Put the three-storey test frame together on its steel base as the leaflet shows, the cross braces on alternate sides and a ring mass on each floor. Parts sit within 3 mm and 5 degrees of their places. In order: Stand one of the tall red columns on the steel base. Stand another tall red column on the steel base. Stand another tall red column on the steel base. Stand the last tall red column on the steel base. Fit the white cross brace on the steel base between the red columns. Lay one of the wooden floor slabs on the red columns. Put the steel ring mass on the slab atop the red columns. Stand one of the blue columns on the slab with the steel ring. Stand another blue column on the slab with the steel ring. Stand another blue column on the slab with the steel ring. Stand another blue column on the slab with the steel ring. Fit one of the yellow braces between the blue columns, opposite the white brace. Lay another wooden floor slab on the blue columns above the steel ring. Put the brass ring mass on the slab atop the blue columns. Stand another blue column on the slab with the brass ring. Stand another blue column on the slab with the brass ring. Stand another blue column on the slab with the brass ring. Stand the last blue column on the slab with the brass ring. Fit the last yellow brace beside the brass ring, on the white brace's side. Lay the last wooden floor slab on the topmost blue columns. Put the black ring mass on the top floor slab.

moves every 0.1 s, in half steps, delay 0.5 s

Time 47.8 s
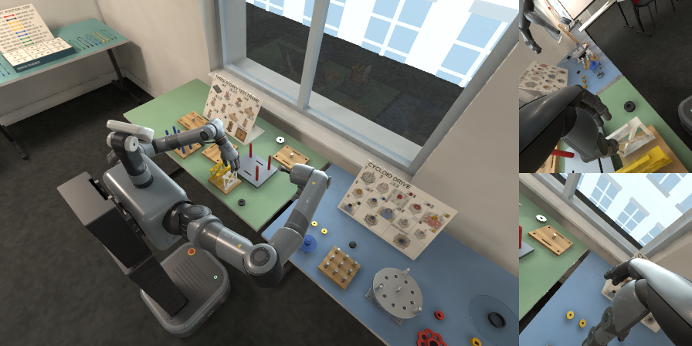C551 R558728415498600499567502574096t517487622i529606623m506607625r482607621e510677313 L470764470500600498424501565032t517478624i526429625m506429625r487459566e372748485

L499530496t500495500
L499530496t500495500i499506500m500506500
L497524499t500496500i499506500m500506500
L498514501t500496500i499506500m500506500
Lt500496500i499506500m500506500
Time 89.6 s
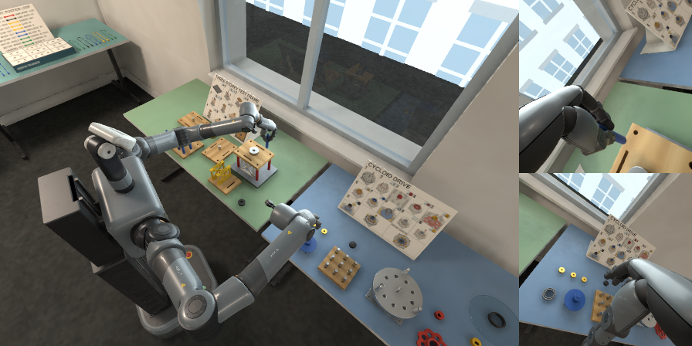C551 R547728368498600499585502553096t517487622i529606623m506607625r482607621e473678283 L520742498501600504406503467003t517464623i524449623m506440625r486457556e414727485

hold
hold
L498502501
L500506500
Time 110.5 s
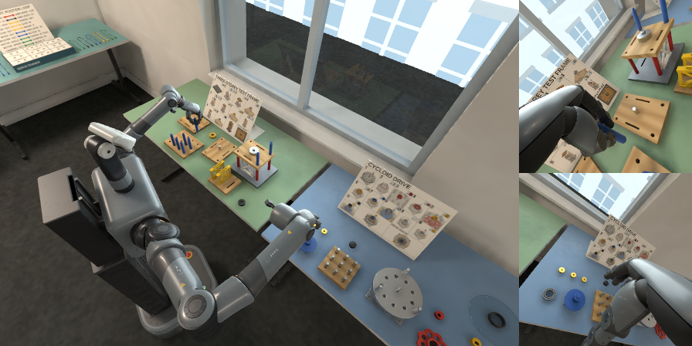C551 R547728368498600499585502553096t517487622i529606623m506607625r482607621e473677283 L421749537501600500405501468007t517467623i524445624m506443624r486457556e337741482

L606484475
L606484477
L607486478t502487496
L607490478
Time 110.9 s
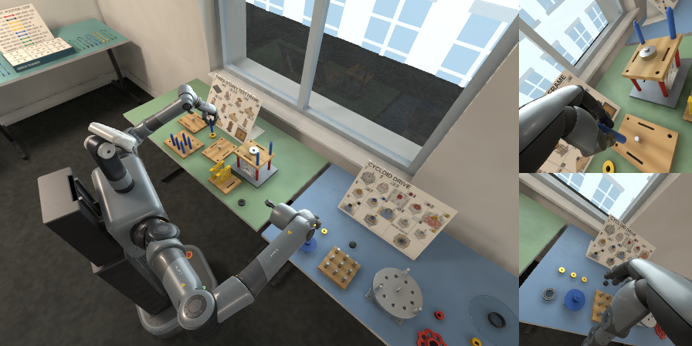C551 R547728368498600499585502553096t517487622i529606623m506607625r482607621e473677283 L443744532500600500406500467007t517467623i524445624m506443624r486457556e350736491

L604498477502500499500
L596510478
L582522481
L550532486
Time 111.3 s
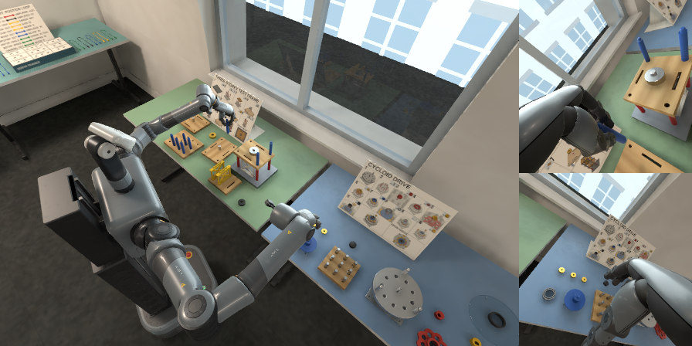C551 R547728368498600499585502553096t517487622i529606623m506607625r482607621e473677283 L466741527500600500406500467007t517467623i524445624m506443624r486457556e369732497

L519536495
L502524499
hold
hold
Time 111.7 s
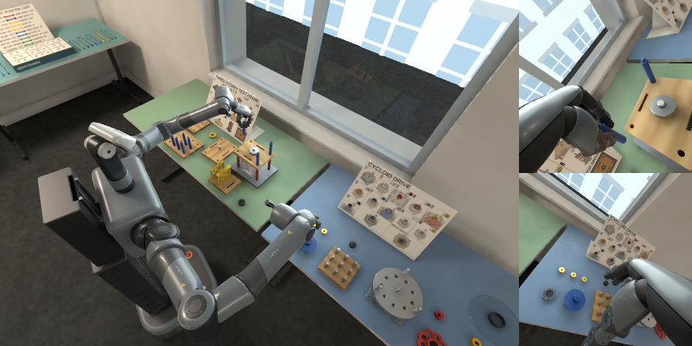C551 R547728368498600499585502553096t517487622i529606623m506607625r482607621e473677283 L489740522500600500406500467007t517467623i524445624m506443624r486457556e389729496

hold
L501502497
L501504496
L499506496
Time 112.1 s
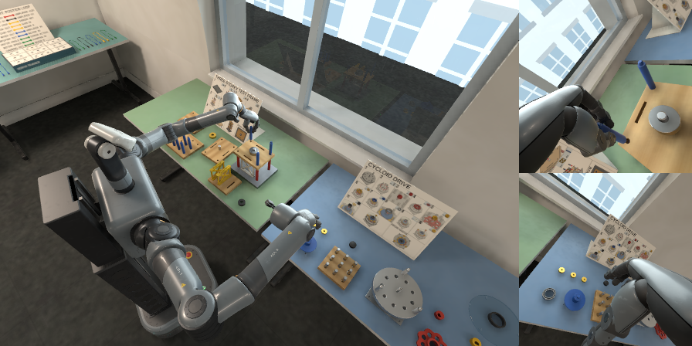C551 R547728368498600499585502553096t517487622i529606623m506607625r482607621e473677283 L496746521500600500406500467007t517467623i524445624m506443624r486457556e393730494

L499508498
L499512498
L499516498
L499514498
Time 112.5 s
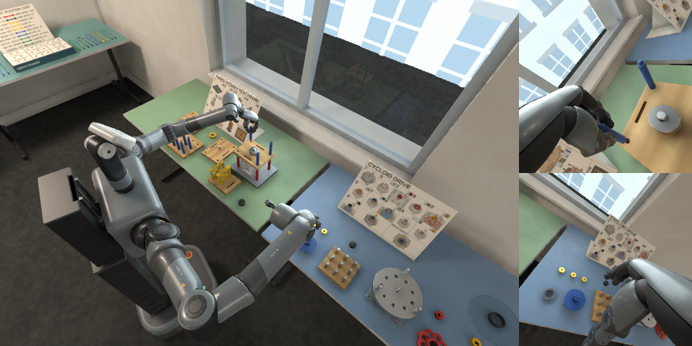C551 R547728368498600499585502553096t517487622i529606623m506607625r482607621e473677283 L496747520500600501406501467007t517467623i524445624m506443624r486457556e393731494

L502510499
hold
L500504500
hold
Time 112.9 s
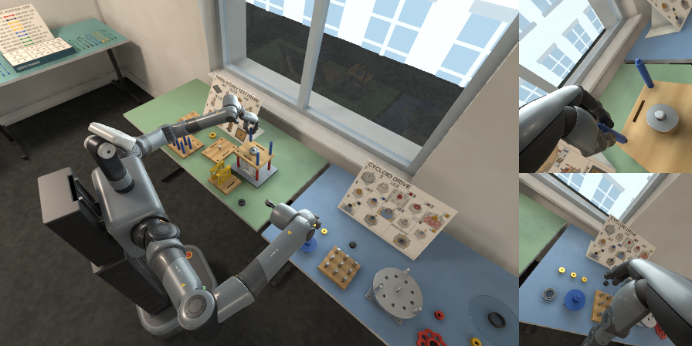C551 R547728368498600499585502553096t517487622i529606623m506607625r482607621e473677283 L496749520500600501406500467007t517467623i524445624m506443624r486457556e392732494

hold
L500502500t501494498i500503499m500503499
L499502498t500499500i500500501m500501500
L499500498t500501500i500499500m500499500
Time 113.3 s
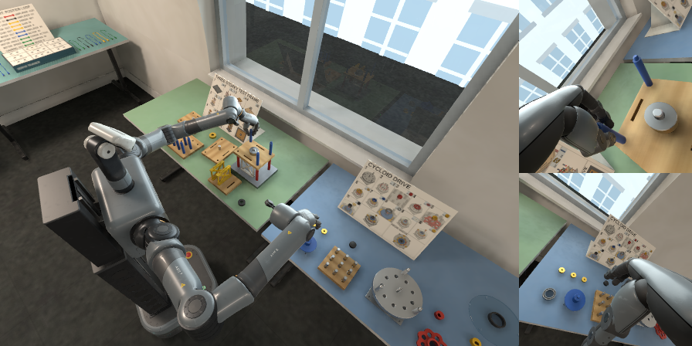C551 R547728368498600499585502553096t517487622i529606623m506607625r482607621e473677283 L496750520501600501406501467006t517467623i524445624m506443624r486457556e392732493

Lt500501500i500498500m500498500
Lt500502500i500498499m500497500
Lt500502500i500497500m500497500
Lt500509500i501488500m500490500r500502504
L500494500t500510500i501486500m500489500r500503506
L499472498t500506500r500502507
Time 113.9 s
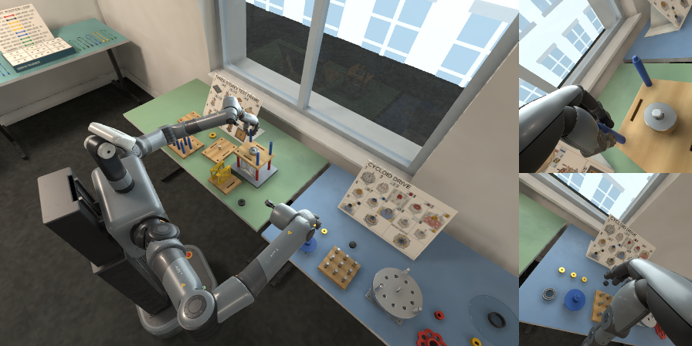C551 R547728368498600499585502553096t517487622i529606623m506607625r482607621e473677283 L496750519500600501406501467009t517468624i524444625m506442625r486457556e392733493

L496446499t500502500r500501506
L478428504r500500505
L457426509
L428452513
